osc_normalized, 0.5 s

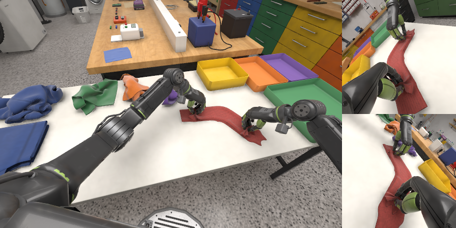R 528 -245 24, 0 0 -100, 62 78 0, 1, tips 15 41 123, 21 57 125, 4 57 125, -12 52 122, -28 54 109. L 579 -7 23, 0 0 -100, -28 96 0, 3, tips 16 -41 122, 20 -59 125, 4 -59 124, -12 -57 122, -27 -58 109. Base. Head 11 49. Camera 100 14 547, 64 13 -76, 20 -98 0

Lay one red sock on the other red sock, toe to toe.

[0.000, -0.005, -0.013, 0.000, 0.000, 0.000, 1.00, 0.000, 0.000, 0.000, 0.000, 0.000, 0.000, 0.000, 0.000, 0.000, 0.000, 0.000, 0.000, 0.000, 0.000, 0.000, -0.002, 0.002, -0.010, 0.000, 0.000, 0.000, 1.00, 0.000, 0.000, 0.000, 0.000, 0.000, 0.000, 0.000, 0.000, 0.000, 0.000, 0.000, 0.000, 0.000, 0.000, 0.000, 0.000, 0.000, 0.000, 0.000, 0.000]
